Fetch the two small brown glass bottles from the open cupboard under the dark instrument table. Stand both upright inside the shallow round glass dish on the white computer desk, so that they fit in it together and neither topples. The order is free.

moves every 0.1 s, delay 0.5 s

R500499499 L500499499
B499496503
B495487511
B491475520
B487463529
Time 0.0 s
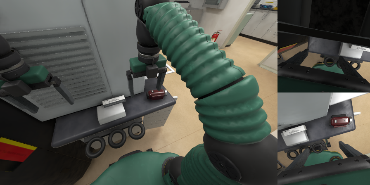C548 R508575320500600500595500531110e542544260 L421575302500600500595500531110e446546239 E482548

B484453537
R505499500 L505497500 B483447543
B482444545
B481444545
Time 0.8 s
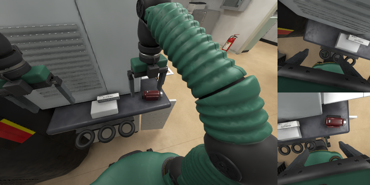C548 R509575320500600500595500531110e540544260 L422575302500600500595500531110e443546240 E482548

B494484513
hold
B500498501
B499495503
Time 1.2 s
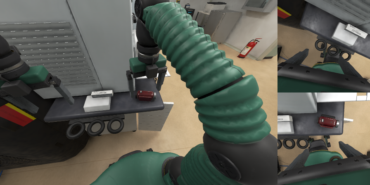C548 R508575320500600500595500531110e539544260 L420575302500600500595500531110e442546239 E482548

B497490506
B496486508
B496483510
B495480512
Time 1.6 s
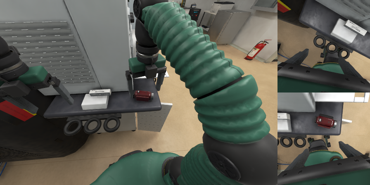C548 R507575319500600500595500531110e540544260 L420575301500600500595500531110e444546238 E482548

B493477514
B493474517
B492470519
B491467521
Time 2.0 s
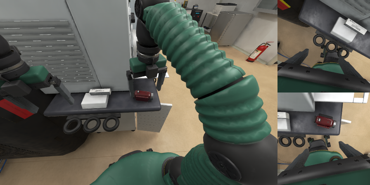C548 R508575320500600500595500531110e541544260 L421575302500600500595500531110e445546239 E482548

B491464522
B490461524
B489458526
B488456528
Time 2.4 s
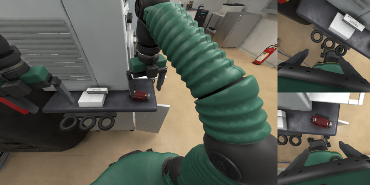C548 R508575320500600500595500531110e541544260 L421575302500600500595500531110e445546239 E482548

B488453530
B487450531
B487447532
B486445534
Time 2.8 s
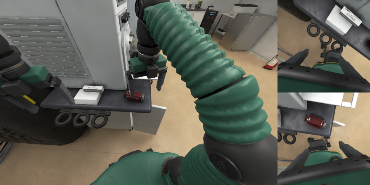C548 R508575320500600500595500531110e540544259 L421575302500600500595500531110e444546239 E482548

B486443536
B485441537
R501499500 B485439538
B484437539
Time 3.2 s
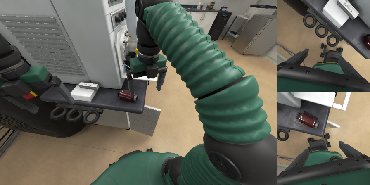C548 R508575320500600500595500531110e542544260 L421575302500600500595500531110e446546239 E482548

B484436540
B484434541
B484433542
B483431542
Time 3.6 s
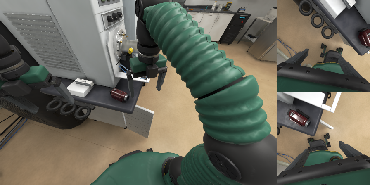C548 R508575320500600500595500531110e539544259 L421575302500600500595500531110e443546240 E482548

B483430543
B483430544
B483429544
B482428544
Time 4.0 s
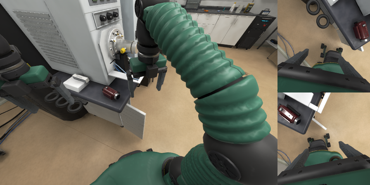C548 R508575320500600500595500531110e539544259 L421575302500600500595500531110e442546240 E482548

B482428545
B483428545
B483428545
B482428545
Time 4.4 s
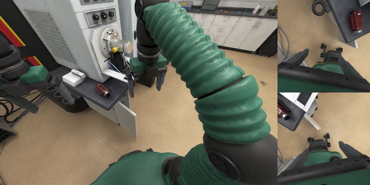C548 R508575320500600500595500531110e538544259 L421575302500600500595500531110e442546240 E482548

B482428544
B483428544
B483429544
B483430544
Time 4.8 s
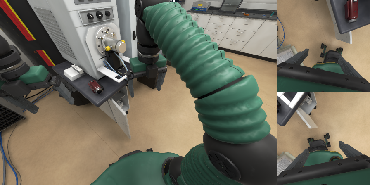C548 R508575320500600500595500531110e538544260 L421575302500600500595500531110e442546240 E482548

B484431543
B484433542
B483434541
B484435540
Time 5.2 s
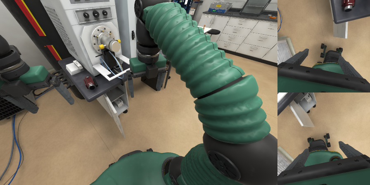C548 R508575320500600500595500531110e538544260 L421575302500600500595500531110e442546240 E482548

B485436539
B485438538
B485440537
B485443536
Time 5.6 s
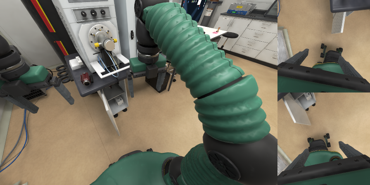C548 R508575320500600500595500531110e538544259 L421575302500600500595500531110e442546239 E482548

B486445535
B487447533
L500499500 B487449532
B488452530
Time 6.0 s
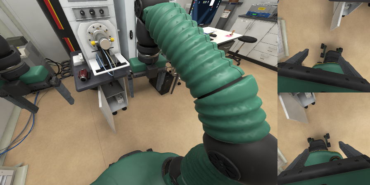C548 R508575320500600500595500531110e538544259 L421575302500600500595500531110e442546239 E482548

B488454528
B489457527
B490460525
B490463523
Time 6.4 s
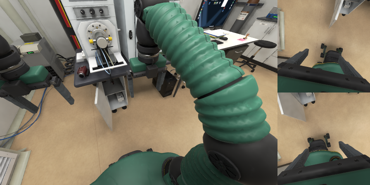C548 R508575320500600500595500531110e541544260 L421575302500600500595500531110e445546239 E482548

B491466521
B492470519
B492473517
B493475515
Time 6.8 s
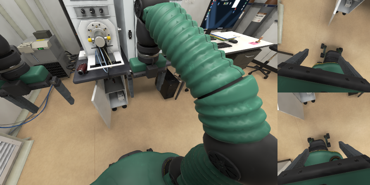C548 R508575320500600500595500531110e539544260 L421575302500600500595500531110e443546239 E482548

B495479514
B495482512
B496486509
B497489506
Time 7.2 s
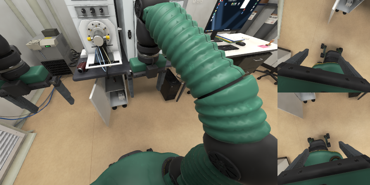C548 R508575320500600500595500531110e540544260 L421575302500600500595500531110e443546239 E482548

B498493504
B499496503
hold
hold
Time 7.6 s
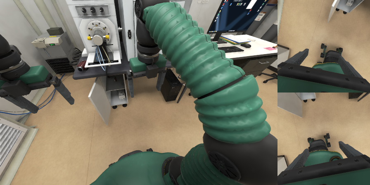C548 R508575320500600500595500531110e540544260 L421575302500600500595500531110e444546239 E482548

hold
hold
hold
E507495
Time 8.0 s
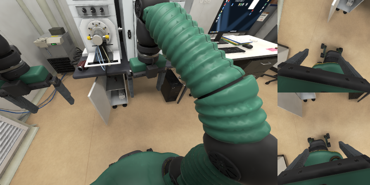C548 R508575320500600500595500531110e541544260 L421575302500600500595500531110e445546239 E482548

E528480
E554461
E570450
E563454
hold
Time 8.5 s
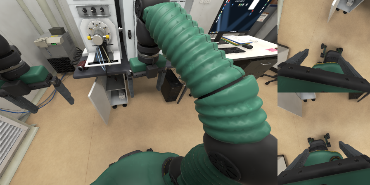C548 R508575320500600500595500531110e542544260 L421575302500600500595500531110e445546239 E482548

hold
hold
hold
hold
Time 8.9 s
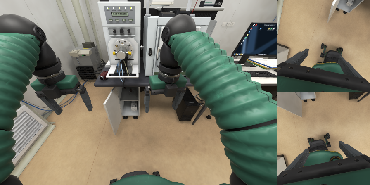C539 R527578314500600500600500509110e547547248 L438578316500600500600500509110e448549249 E494539

hold
hold
hold
R500502503501500500500
R500507510503500500500
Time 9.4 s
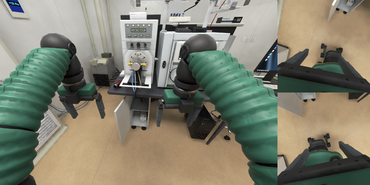C535 R535580311500600500600500500110e548549243 L447580321500600500600500500110e450550253 E500534

R500513517506500500500
R499519524509501500500
R500524531512501501500
R500528536514500501500
R501531538516499500500
R502532538518499500500
R502532536519499500500
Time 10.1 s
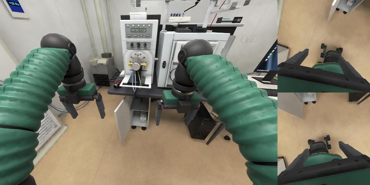C535 R535583315500600504600500500110e548549243 L447580321500600500600500500110e450550253 E500534

R503532533519499500500
R503529529519498500500
R502526523518497501500
R501523517517497501500
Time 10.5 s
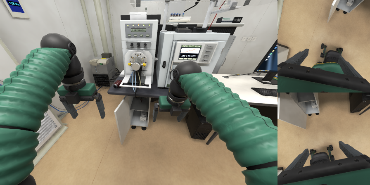C535 R535596330500597522600500500110e549549240 L447580321500600500600500500110e450550253 E500534

R500519512515497501500
R500514508513498501500
R500511505511498500500
R499508502509498500500
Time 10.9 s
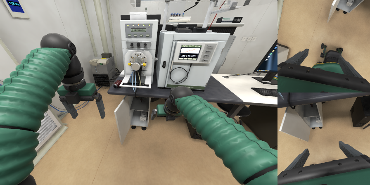C535 R536610345499589547600500502110e549549236 L447580321500600500600500500110e450550253 E500534

R499504500
R500500499502500501500
R500499499501500500500
R500499499
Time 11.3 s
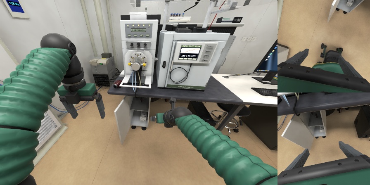C535 R536618350496578562600500506110e550549232 L447580321500600500600500500110e450550253 E500534

hold
hold
hold
R500498499
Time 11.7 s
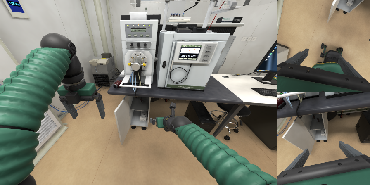C535 R535622352494571570600500508110e550549230 L447580321500600500600500500110e450550253 E500534

R500497499
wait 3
L500499499
L500502500
L500508503499500501500
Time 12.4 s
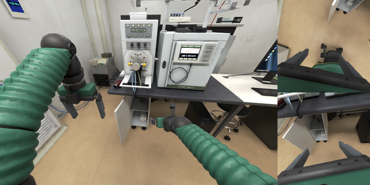C535 R535622351494571570600500508110e550549230 L447580321500600500600500500110e450550253 E500534

L501514505497500501500
R501499499 L501520507496499502500
L501525507496499502500e496501506
L502530507496500502500e494502506
L501535507496501503500e494502507
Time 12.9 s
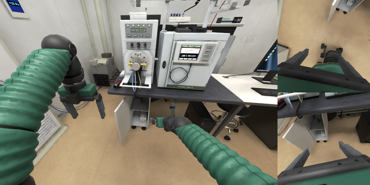C534 R535621351494571570600500508110e550549230 L447581321500600500600500500110e450550253 E500534

L503540506495501503500e494502508
L503544504495501503500e493502508
L503547501495501503500e490503508
L502550498495500503500e487504508
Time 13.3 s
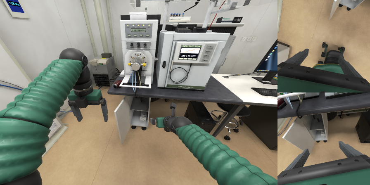C535 R536622351494571570600500508110e550549230 L447589324497600494600503501110e450551256 E500534

L500552493496498503500e484504508
L499552489497497504500e480505507
L499549485498496504500e476506505
L502545483500497502500e474506503
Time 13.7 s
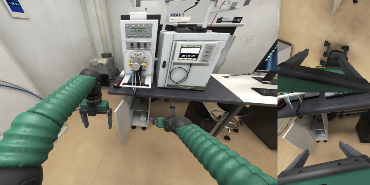C535 R536621351494571570600500508110e550549230 L448609327492599486600508499110e447552259 E500534

L505539483503498501500e473506499
L508532483505498500500e472506495
L511526483507499498500e472506491
L513520484509500497500e473506488
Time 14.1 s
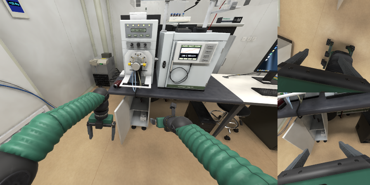C535 R536621351494571570600500508110e550549230 L448633324487597479599514501110e440554263 E500534

L513514486510500497500e474506486
L513509488511500496500e476506485
L513505490511500495500e478506483
L512502491510500495500e481506483
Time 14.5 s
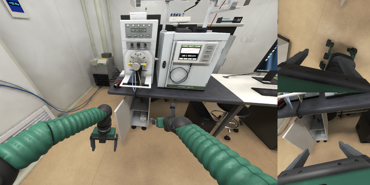C535 R536621351494571570600500508110e550549230 L450649317486597483599515505110e429556263 E500534

L511500493510500496500e484506484
L510499494509500496500e487505485
L508498495507500497500e490504487
L505498496506500498500e493503490
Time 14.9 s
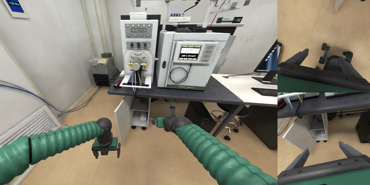C535 R536622351494571570600500508110e550549230 L456656311491600498599509507110e418559257 E500534

L504498497504500498500
hold
hold
hold
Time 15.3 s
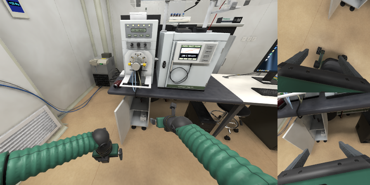C534 R536621351494571570600500508110e550549230 L460656309497599512600502508110e411561250 E500534

hold
L500498499
L500497498
hold
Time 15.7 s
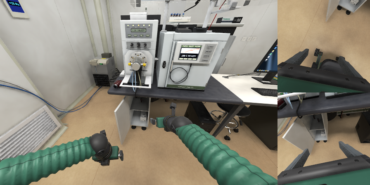C534 R536621351494571570600500508110e550549230 L462656308499599517600500508110e409562246 E500534

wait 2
R500499499 L501499499
R500501499 L501502499
R500506499e502507500 L501506500e501507500
R501511499e502514500 L500511500e500514499
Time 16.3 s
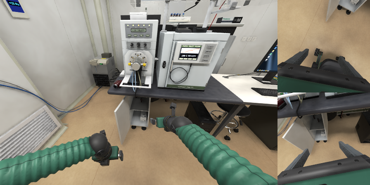C534 R536621351494571570600500508110e550549230 L461655308499599517600500508110e408562246 E500534

R500515499e501519499 L500515499e499519499
R500518500e500520500 L500518499e500520500
R500523500e500521501 L500523499e501520501
R501525499e500521501 L500525500e502520501
R501523499e500521500 L500523499e502520501
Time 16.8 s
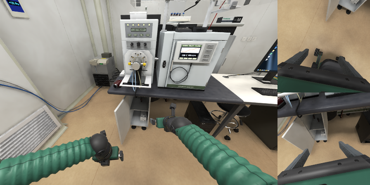C534 R535622351494571570600500508110e550548230 L462656308499599517600500508110e409561247 E500534

R501520499e500521500 L501520499e500521500
R500519499e500521500 L501519499e500521500
R500519499e500521500 L500519500e500521500
R500518499e500521499 L500518500e499521500
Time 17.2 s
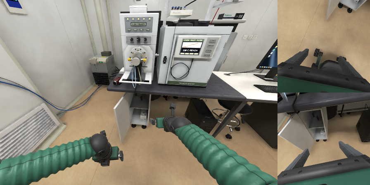C534 R535623351494571570600500508110e550548230 L462657308499599517600500508110e409561246 E500534

R501519499e500521500 L500519500e500521500
R501519499e500521500 L501519499e500521500
R500520500e500521500 L500520499e500521500
R500518500e500521500 L500519499e499521500
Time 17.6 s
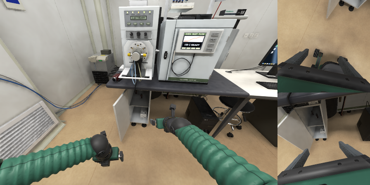C534 R536623351494571570600500508110e550548231 L462657307499599517600500508110e409560247 E500534

R500519499e500521500 L500520499e500521500
R500519499e500521499 L501519500e500521500
R500520499e500521499 L500519500e500521500
R501520499e500521500 L500519499e500521500
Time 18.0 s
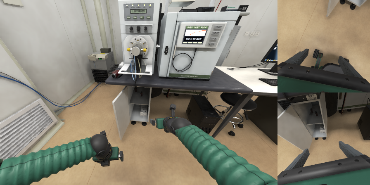C534 R536623351494571570600500508110e550548231 L462657308499599517600500508110e409560247 E500534

R501520499e500521500 L500520499e500521500
R500519500e500521500 L500519500e500521500
R500518500e500521500 L500519500e500521500
R500519499e500521499 L501519499e500521500
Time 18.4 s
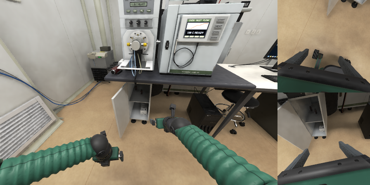C534 R535623351494571570600500508110e550548231 L462657308499599517600500508110e409560247 E500534

R500520499e500521499 L501520499e500521500
R500520499e500521500 L500520499e500521500
R500519499e500521500 L500519500e500521500
R501518499e500521499 L500518500e500521500
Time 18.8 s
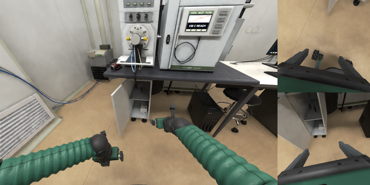C534 R536623351494571570600500508110e550548231 L461657308499599517600500508110e409560247 E500534

R501515500e500521499 L500516500e499522499
R500511500e501519498 L500511499e498520498
R500507499e501512499 L500506499e498513499
Re500504499 L500502499e500504500
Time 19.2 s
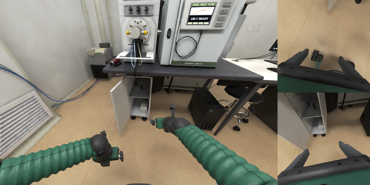C534 R536623351494571570600500508110e550548231 L462657308499599517600500508110e409560247 E500534

Le501500501
hold
hold
R504499500500501500500
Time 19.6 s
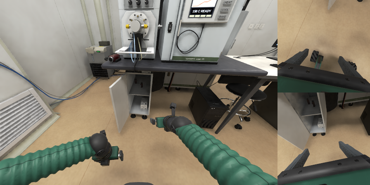C535 R536621351494571570600500508110e550548230 L462655308499599517600500508110e409561246 E500534

R521498502500505501500
R547498503501512501500e505500500
R565498502501517500500e507500499
R563498498500516500500e506500499
R543499497500511500500e504500499
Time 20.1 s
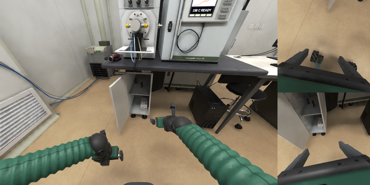C534 R536621351494571570600500508110e550549230 L462655308499599517600500508110e409562246 E500534

R520499498
hold
hold
R500498499500501500500
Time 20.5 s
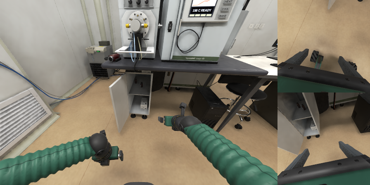C534 R553621352504571571600501493110e552549230 L462655308499599517600500508110e408562246 E500534

B501500500
B507499503
R500499500 B517498507
B528498511
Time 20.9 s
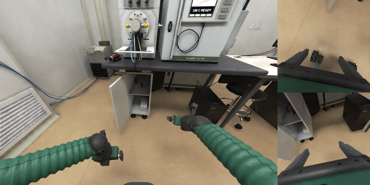C534 R564621352511571570599501484110e553549230 L461655308499599517600500508110e408562246 E500534

B539498516
B548497519
B555496522
B560496524
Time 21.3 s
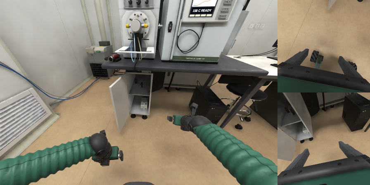C534 R564621352512571570599501483110e553549231 L462655308499599517600500508110e409562247 E500534

B563496525
B564496526
L500499500 B563496525
B559496524
